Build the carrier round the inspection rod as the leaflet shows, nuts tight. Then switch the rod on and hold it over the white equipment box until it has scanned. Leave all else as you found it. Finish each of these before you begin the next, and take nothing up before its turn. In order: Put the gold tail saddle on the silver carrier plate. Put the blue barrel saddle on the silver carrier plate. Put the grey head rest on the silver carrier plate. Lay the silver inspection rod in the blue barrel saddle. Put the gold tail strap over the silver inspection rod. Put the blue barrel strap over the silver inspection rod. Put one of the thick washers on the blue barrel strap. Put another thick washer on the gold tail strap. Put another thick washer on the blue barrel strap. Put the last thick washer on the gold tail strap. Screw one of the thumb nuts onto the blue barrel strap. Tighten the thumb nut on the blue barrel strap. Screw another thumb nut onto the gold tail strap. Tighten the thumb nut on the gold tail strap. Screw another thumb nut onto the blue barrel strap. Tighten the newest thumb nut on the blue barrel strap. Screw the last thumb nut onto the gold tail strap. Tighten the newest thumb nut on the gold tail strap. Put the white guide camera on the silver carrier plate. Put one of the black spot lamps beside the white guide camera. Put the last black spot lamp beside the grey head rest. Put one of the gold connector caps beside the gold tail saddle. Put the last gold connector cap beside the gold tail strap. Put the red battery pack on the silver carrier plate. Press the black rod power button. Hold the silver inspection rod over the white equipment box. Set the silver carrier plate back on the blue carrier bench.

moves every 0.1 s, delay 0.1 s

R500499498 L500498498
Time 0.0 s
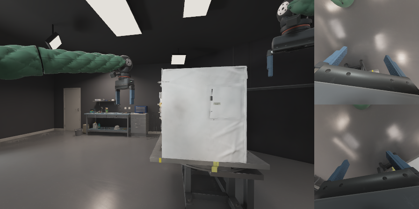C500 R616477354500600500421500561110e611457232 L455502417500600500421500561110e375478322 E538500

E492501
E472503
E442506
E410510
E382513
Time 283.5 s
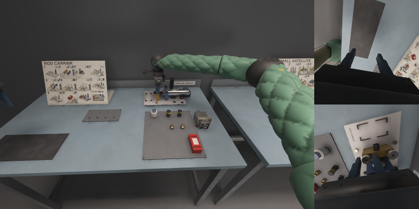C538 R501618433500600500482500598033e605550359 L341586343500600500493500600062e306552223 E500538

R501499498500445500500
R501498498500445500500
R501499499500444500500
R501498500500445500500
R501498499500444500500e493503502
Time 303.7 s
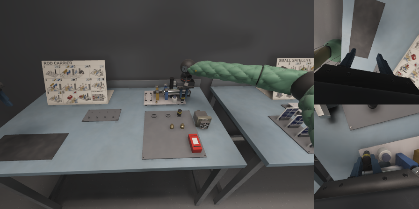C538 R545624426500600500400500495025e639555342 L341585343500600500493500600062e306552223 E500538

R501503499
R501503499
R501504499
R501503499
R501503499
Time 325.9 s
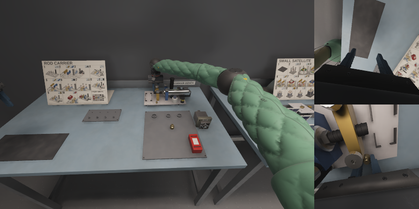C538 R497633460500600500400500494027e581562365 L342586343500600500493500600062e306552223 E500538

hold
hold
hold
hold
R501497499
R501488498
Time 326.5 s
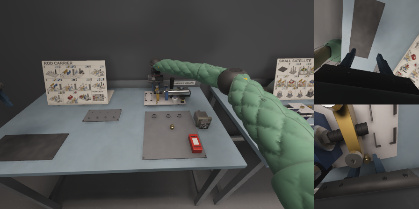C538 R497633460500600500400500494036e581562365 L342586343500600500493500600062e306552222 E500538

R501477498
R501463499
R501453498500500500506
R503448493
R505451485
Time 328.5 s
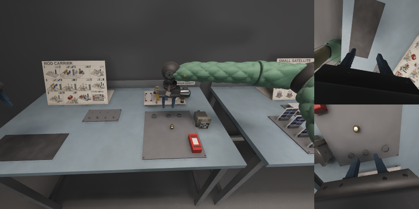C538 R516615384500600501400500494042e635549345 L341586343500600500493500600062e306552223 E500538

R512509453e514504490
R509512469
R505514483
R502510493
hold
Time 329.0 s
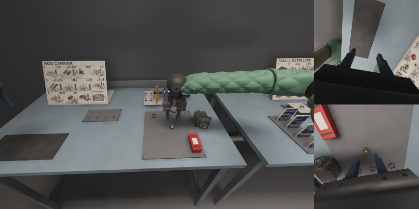C538 R521621367500600500400500494042e643551340 L341586343500600500493500600062e306552223 E500538

hold
hold
R501506499500501500500
R502515499
R502521499
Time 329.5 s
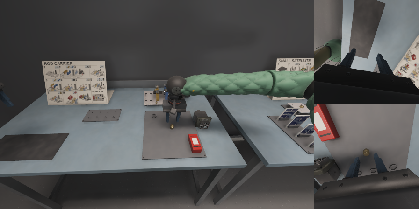C538 R521624367500600500400500495042e643552340 L341586343500600500493500600062e306552223 E500538

R502521499
R501520499
R501516499
R501508499
hold
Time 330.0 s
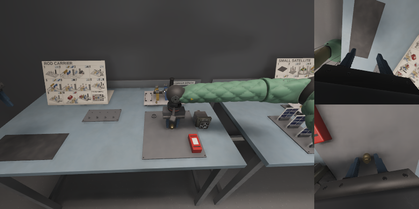C538 R521635367500600500400500495042e643559340 L341586343500600500493500600062e306552223 E500538

hold
R501499499500500500460
R501499499500500500460
R500499499500500500462
hold
R501498499
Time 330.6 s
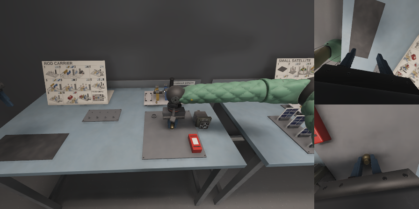C538 R521635367500600500400500495023e643559340 L341586343500600500493500600062e306552223 E500538

hold
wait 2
R500490500
R499482503
R495479514e491488507
R490483527
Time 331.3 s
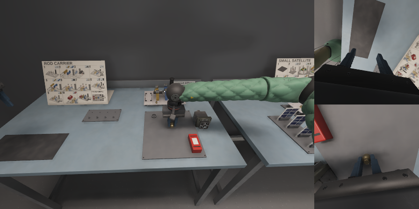C538 R521631368500600500400500495023e643557340 L341586343500600500493500600062e306552223 E500538

R486488538
R483493543
R483495544
R483495544
R484495544e468500518
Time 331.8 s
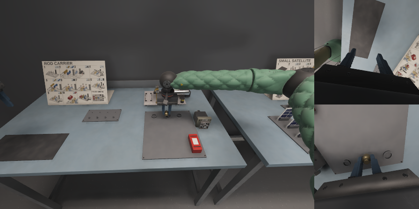C538 R513626388500600499400500495023e632555347 L341586343500600500493500600062e306552223 E500538

R483495543e467499517 Le500500506
R483495543e465500517
R483496544501499500500
R484496542
R487500535
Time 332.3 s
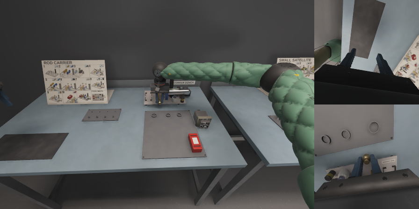C538 R503623412500600499400500495023e615553356 L341585343500600500493500600062e306551223 E500538

R493508522
R498512508
R501508501
hold
R500499499
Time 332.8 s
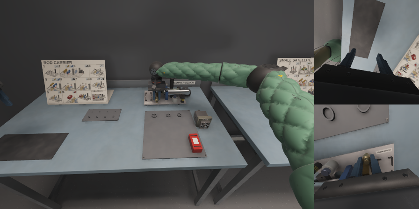C538 R499627423500600500400500494023e608556358 L341585343500600500493500600062e306551223 E500538

R500499499
hold
hold
R502500499
R502502499
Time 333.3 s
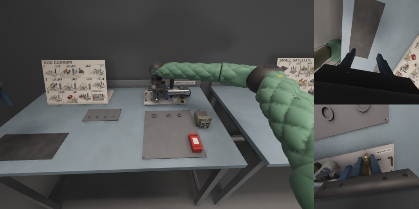C538 R499627423500600500400500494023e607556359 L341585343500600500493500600062e306551223 E500538

R501503499
R501504499
R501504499
R501504499
R501504499
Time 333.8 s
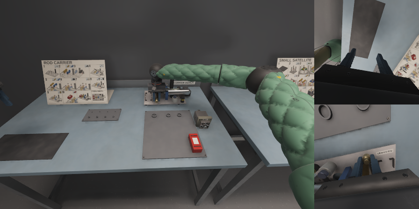C538 R499630423500600500400500494023e607557359 L341585343500600500493500600062e306551223 E500538

R501504499
R501503499
hold
hold
R501502498
R501504498
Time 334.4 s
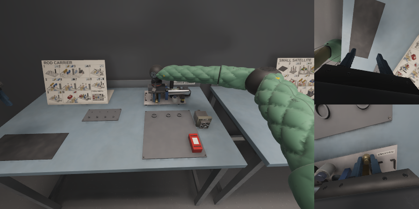C538 R499632423500600500400500494023e607558359 L341585343500600500493500600062e306551223 E500538

R501505498
hold
hold
R501501499
R501499499500500500513
R501498499
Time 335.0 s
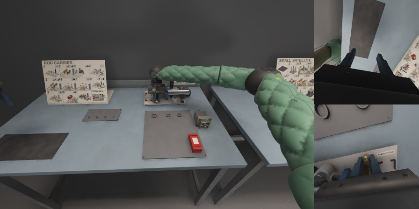C538 R499632423500600500400500494023e607559359 L341585343500600500493500600062e306551223 E500538

hold
hold
hold
hold
hold
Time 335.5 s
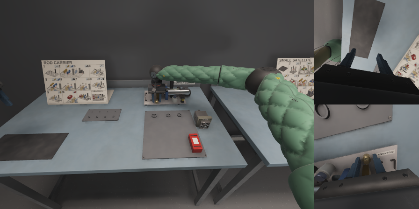C538 R499632423500600500400500494036e607558359 L341585343500600500493500600062e306551223 E500538

hold
R501497499
R501489498
R502479496500501501540
R507474488500506500540
R514475478500512500540
R520482467500518500540
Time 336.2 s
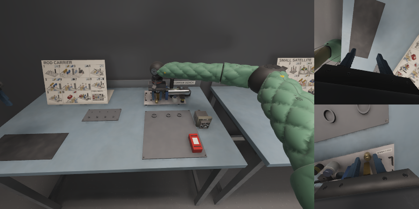C538 R500625421500600500400500498049e610555358 L341585343500600500493500600062e306551223 E500538

R524491458500522500538
R526496455500524500500e531497485
R526496454499524500500e531498484
R525496454499524501500e530499483
R525497455499524500500e528499483
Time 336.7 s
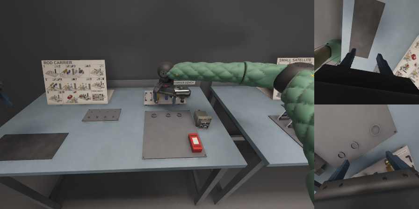C538 R512620400500600501407500537108e628551349 L341585343500600500493500600062e306551223 E500538

R526497455499524500500e527499482
R526497453499525500500
R526497453499525500500
R527497453500525500500
R526497455500524500500
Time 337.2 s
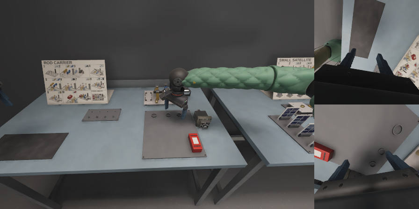C538 R526618376500600500434500575108e646550337 L341585343500600500493500600062e306551223 E500538

R526497454499524500500e527499476
R526496454499524500500
R526496454499524500500
R526497456499524500500
R522499462499521500500
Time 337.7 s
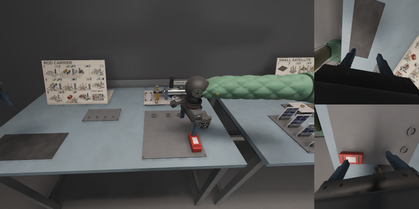C538 R539617351500600501474499596108e662550323 L341585343500600500493500600062e306552224 E500538

R515506474500514500500e512503485
R508511487500506500500
R502508495
R501503498
hold
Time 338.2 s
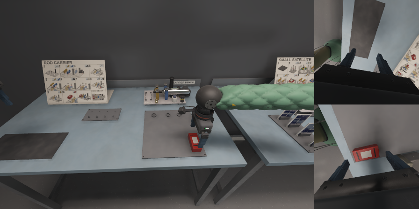C538 R546619340500600500495499600108e669551315 L341584344500600500493500600062e305552224 E500538

hold
R502506498500501500500
R502514498
R502520499
R502521499
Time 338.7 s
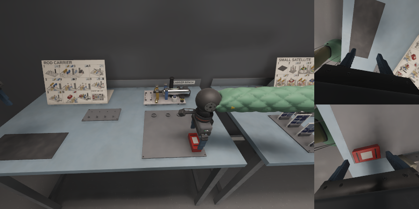C538 R546623340500600500496500600108e669553315 L341584344500600500493500600062e305552224 E500538

R501519499
R501514499
R501507499
R501502499
hold
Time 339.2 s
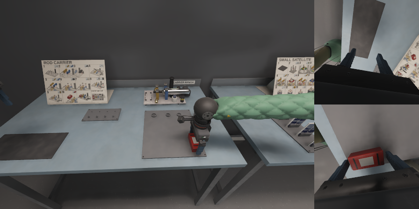C538 R546632340500600500496500600108e669558315 L341584343500600500493500600062e305552224 E500538

R501499499500500500460
R501498499500500500460
R501498499500500500460
R501499499500500500460
R501499499500500500490e498497503
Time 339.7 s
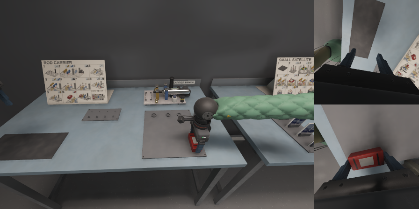C538 R546632340500600500496500600090e669558315 L341584344500600500493500600062e305552224 E500538

R501499499500500500490
R500499499500500500490
hold
hold
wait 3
R500489500
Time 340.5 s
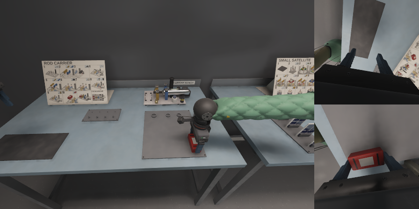C538 R546633340500600500496500600090e668558315 L341585344500600500493500600062e305552224 E500538

R498480504
R491477516
R483478529
R476482539e473491531
R474486543e470491532 Le499503506
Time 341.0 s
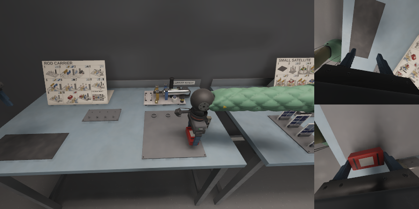C538 R542624347500600500496500600090e664554321 L341585344500600500493500600062e305552224 E500538

R474488544e467493532
R474487543e468493530
R475488542e468497528
R474487543501499501500e467495527
R474489543
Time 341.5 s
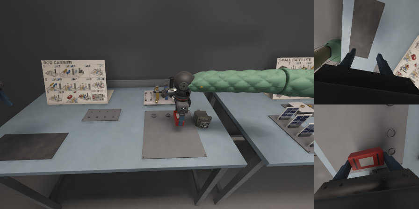C538 R527618370500600499496501600090e648550336 L341585343500600500493500600062e306552223 E500538

R474488543
R474488544
R474488544
R474488542
R474488542e458496522
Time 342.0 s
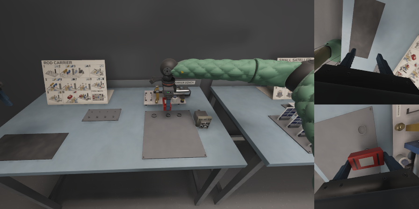C538 R512612394500600499495501600090e630548348 L341585343500600500493500600062e306552223 E500538

R474488543
R474488544
R474488544
R475488543
R474488543
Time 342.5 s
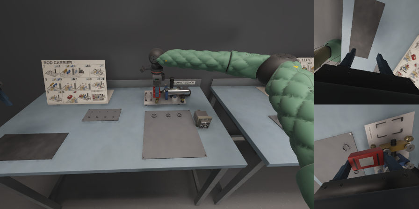C538 R498607418500600499495501600090e609546357 L341585343500600500493500600062e306552223 E500538

R475491542501499500500
R480501535
R485513527
R492523515
R497529507
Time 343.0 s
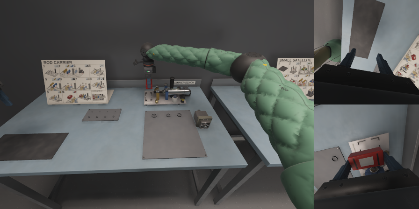C538 R485606438500600499494501600090e588547363 L342585343500600500493500600062e306552223 E500538

R501532502
R501531499
R501526498
R501520498e490512502
R501510499
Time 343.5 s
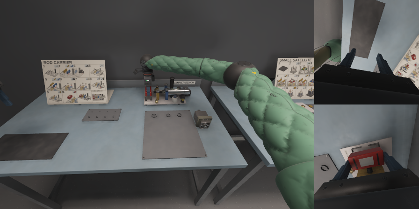C538 R484623440500600500494500600090e586556364 L342585343500600500493500600062e306552223 E500538

R501501499
hold
hold
R501498499
R501500499
R501502498
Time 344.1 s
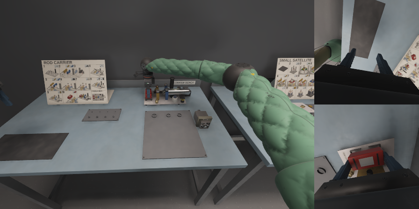C538 R484626440500600500494500600090e585557364 L342585343500600500493500600062e306552223 E500538

R501503498
R501503499
R501503499
R501503499
R501503499
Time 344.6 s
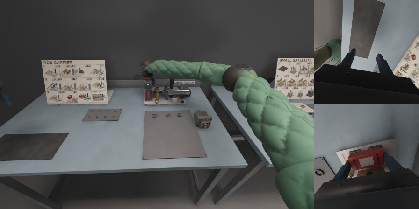C538 R484629440500600500494500600090e585558364 L342585343500600500493500600062e306552223 E500538

R501502499
hold
hold
R501503499
R501506499
R501508499
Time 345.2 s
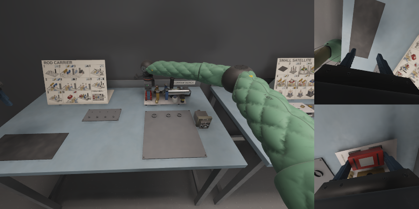C538 R484630441500600500494500600090e585559365 L342585343500600500493500600062e306552223 E500538

R501511499
hold
hold
R501504499
R501500499500500500512
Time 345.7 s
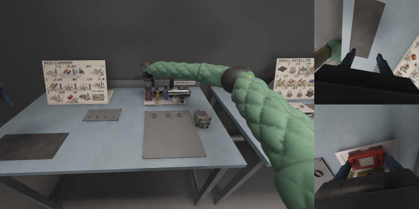C538 R484631442500600500494500600090e584560365 L341585343500600500493500600062e306552224 E500538

R501499499
R501498499
hold
hold
hold
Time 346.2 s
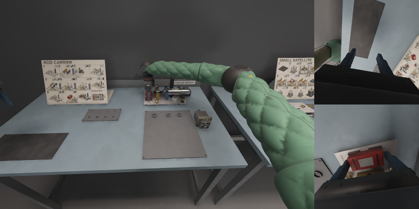C538 R484631441500600500494500600102e585559364 L341585343500600500493500600062e306552223 E500538

hold
hold
hold
hold
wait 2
R501496499
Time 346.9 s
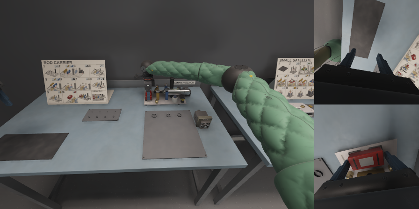C538 R484630440500600500494500600102e585559364 L342585343500600500493500600062e306552223 E500538

R501488499
R501478499
R502466499
R504456499500499500460
R513456499500492500460
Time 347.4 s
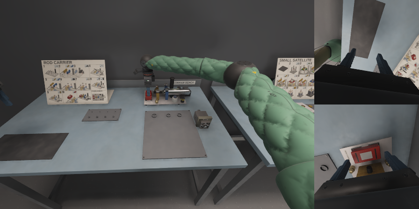C538 R484619441500600500494500600102e586555364 L342585343500600500493500600062e306552222 E500538

R524464499500483500460
R538476501500472500460
R547488502500463500460
R550495502500461500460
R553496502500460500462
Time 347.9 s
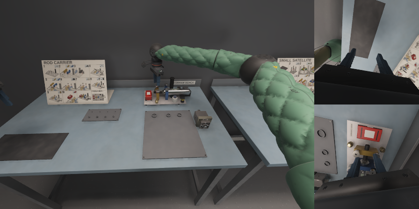C538 R502606442500600500449500586027e598548361 L342585343500600500493500600062e306552223 E500538

R552496501499460500500
R553496501499459500500e528501489
R553496501500458500500
R551497502500460500500
R544502501500466499500
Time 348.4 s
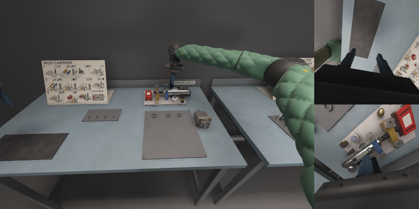C538 R530605443500600500404500526000e618548354 L341585343500600500493500600062e306552223 E500538

R533508500500474499500
R520514500500484500500
R507516500
R502510499
hold
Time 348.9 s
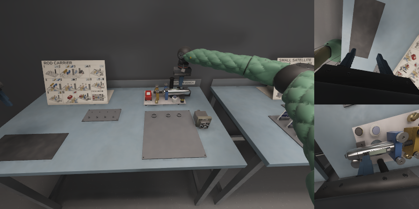C538 R541612444500600500400500494000e627552350 L341585343500600500493500600062e306552223 E500538

hold
hold
R501504499
R501509500
R501511500
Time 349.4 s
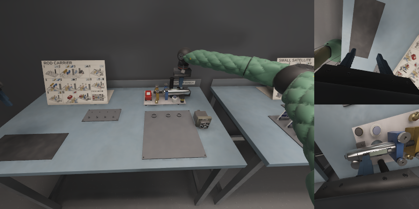C538 R541613444500600500400500494000e627552350 L341585343500600500493500600062e306552223 E500538

R501509499
R501508498
R501506498
R501502499
R501499499
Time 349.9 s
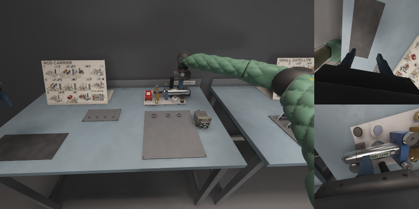C538 R541618444500600500400500494000e627555350 L341585343500600500493500600062e306552223 E500538

R501491499
R500480500500500500540
R496467505500503500540
R491460511500509500540
R483461521500519500539
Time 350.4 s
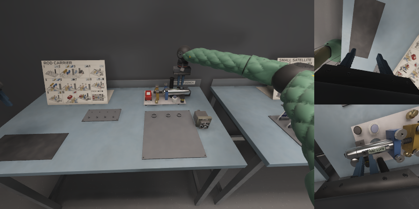C538 R540608446500600500400500498026e626552350 L341585343500600500493500600062e305552223 E500538

R478468528500527500500e454485520
R476476531501529500500
R480483528501527500500
R487497518500517500500
R495509507
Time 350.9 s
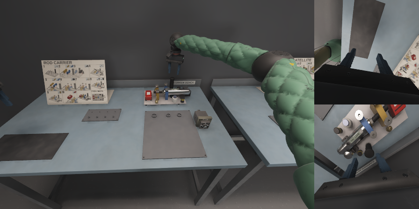C538 R529595460500600500410500543054e607544358 L341585343500600500493500600062e306552222 E500538

R500509501501501500500
hold
hold
hold
hold
